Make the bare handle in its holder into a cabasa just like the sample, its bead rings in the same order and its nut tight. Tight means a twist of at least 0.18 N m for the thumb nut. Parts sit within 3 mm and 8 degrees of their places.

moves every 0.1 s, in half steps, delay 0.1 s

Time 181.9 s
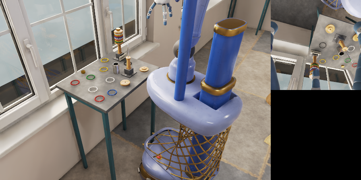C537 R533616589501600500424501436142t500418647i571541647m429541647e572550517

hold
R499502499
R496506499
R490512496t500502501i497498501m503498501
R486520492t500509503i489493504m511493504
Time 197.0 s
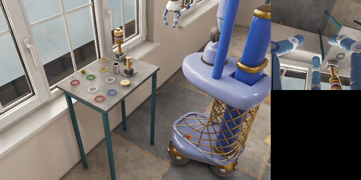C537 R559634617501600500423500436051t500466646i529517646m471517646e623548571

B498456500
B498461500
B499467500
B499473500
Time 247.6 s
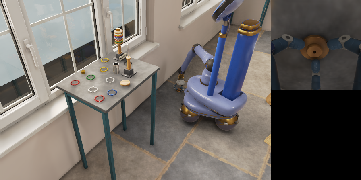C537 R616892778501600500441501419047t500468633i528516633m473516633e643754763

hold
hold
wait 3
R499498501t500497503i502501503m498501502
R499496501t500498502
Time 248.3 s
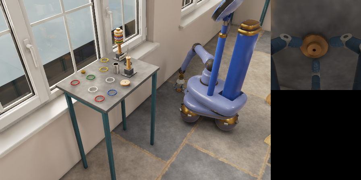C537 R616891778501600500441501419055t500465636i531517637m469518637e644754763

Rt500497504i503502504m497502504
hold
Ri501501502
hold
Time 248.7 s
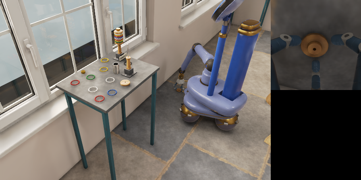C537 R616891778501600500441501419062t500462641i534520641m466520641e644753763

hold
hold
Rt500499501
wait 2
Rt500499501i501501501m499500501
R499502501t500497503i502501503m498501503
R494502503i502501503
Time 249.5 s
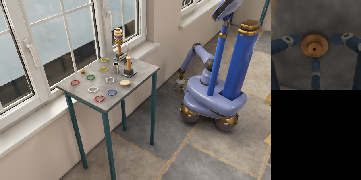C537 R616891778501600500441501419065t500460643i535520642m465520642e644754763

R493502504
R493506504
R496510501m500500501
R499510501
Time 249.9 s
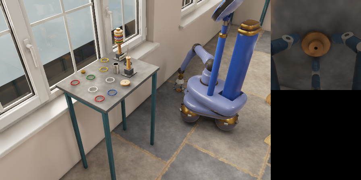C537 R614893779501600500441500419068t500458645i537521644m463521644e643756763

R500510503
hold
R500504500t500502498i498499498m502499498
R499506499t500504499i496498499m504498499
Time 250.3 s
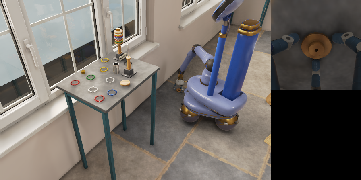C537 R614894779501600500441501419068t500458644i536521644m464521645e643757763

R499508499t500502498i498499498m501499498
R501508499t500501500i498499500m502499500
R501508499t500504499i494497499m506497499
R501510499t500505499i493496499m507497499
R501512499i493496498
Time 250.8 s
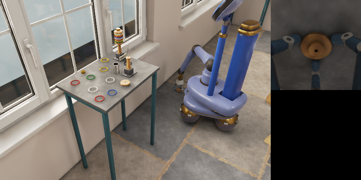C537 R614895779501600500441500419063t500461643i535520643m465519643e643758763

hold
Rt500503498i494497498m507497498
R501510499
R501510499499500499500
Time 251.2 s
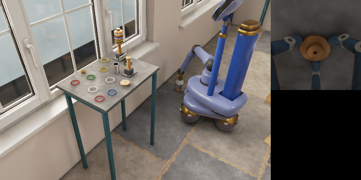C537 R614895779500600501441500419056t500464641i529516641m466520642e643758762

hold
R503508497i498499498m506496498
hold
R503510497t500503499
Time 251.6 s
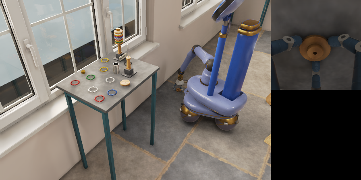C537 R614895780500600501441501419055t500464640i529516640m468519640e643758762

R501512496
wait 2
Rt500503498i497499498m505496498
R501506496
R501502496
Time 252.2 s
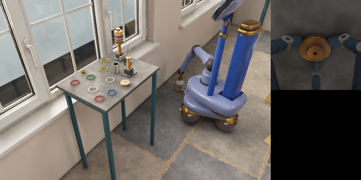C537 R614896780500600501441501419055t500464639i529516639m468519639e643759762

R501496496
R501490499m506497499
R499488501
R500488500
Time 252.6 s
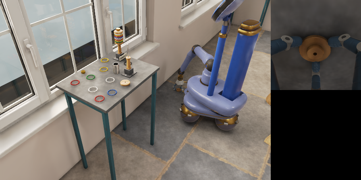C537 R614894779501600500441500419054t500464638i529516638m468519639e643757763

R501488499
R500490500
R499494501
R500496500
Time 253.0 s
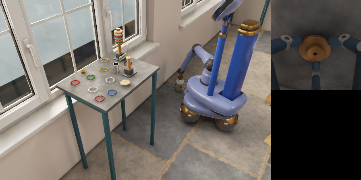C537 R614892779501600500441500419054t500464638i529516638m468519639e643755763

R500498500
hold
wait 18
Ri497498499m505498499
hold
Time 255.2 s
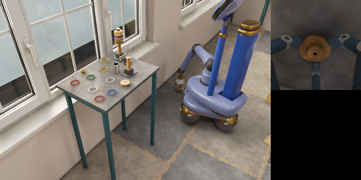C537 R614892779501600500441500419054t500464638i529516638m468519639e643755763

hold
hold
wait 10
R499498499t500502500i498500500m504497499
R497498494500502500500m503497499
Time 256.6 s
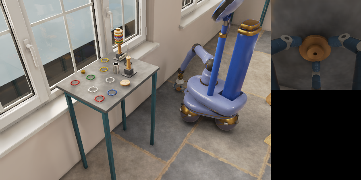C537 R614892779501600500441500419055t500464638i529516638m469519639e643755763

R496500490m503498499
R494500489500502500500
R493498487500504500500
R493496487500504500500i499500500
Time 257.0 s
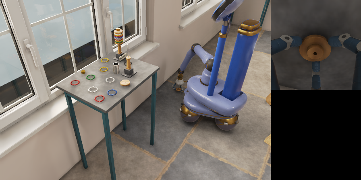C537 R613892777501600500439500421055t500464639i530516639m469519639e640754762

R491498489500504500500
R490498487500504500500
R491498486500504500500t500501500m502498499
R491496489
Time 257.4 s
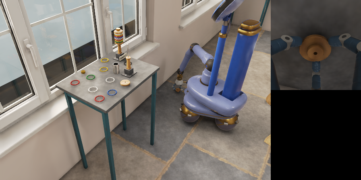C537 R611891774501600500437500423055t500464639i530516639m469519639e637752761

R491496489500504500500
R490498487
R490498487499504499500
R493498487m502499499
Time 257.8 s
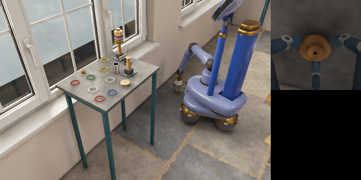C537 R609891771501600500435500424055t500464639i530516639m468519639e633751760

R493498487500504500500
R493498487t500502499i498499499
R493498487500504500500e487496496
R490498487500504500500e486494494
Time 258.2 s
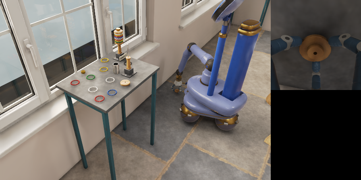C537 R607891768501600500432500426055t500464639i530516639m468519639e630750759

R490498487500504500500e482496493
R490498487500504500500e486498494
R490496487500504500500e484492493
R493496487500504500500
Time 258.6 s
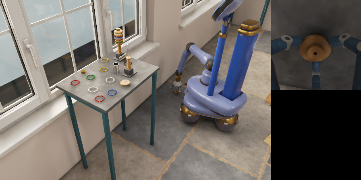C537 R605890766501600500430501428055t500464639i530516639m468519639e626749757

R493498487
R491500486500504500500
R491498486500504500500
R490496487500504500500
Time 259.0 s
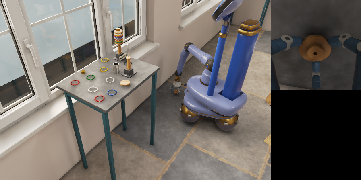C537 R604890763501600500428501430055t500464639i530516639m468519639e621748755

R490496487500504500500
R491498486500504500500
R493498487
R491498489500504500500
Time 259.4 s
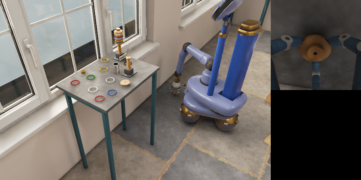C537 R602889760501600500426500432055t500464639i530516639m468519639e617747753

R491498489
R493498487500504500500
R493496487500504500500
R493498490
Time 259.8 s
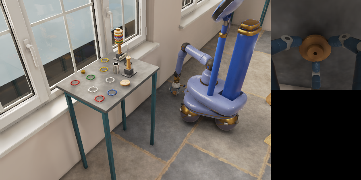C537 R600889757501600500424500435055t500464639i530516639m468519639e613746750

R494500494500502500500
R496500496
hold
hold
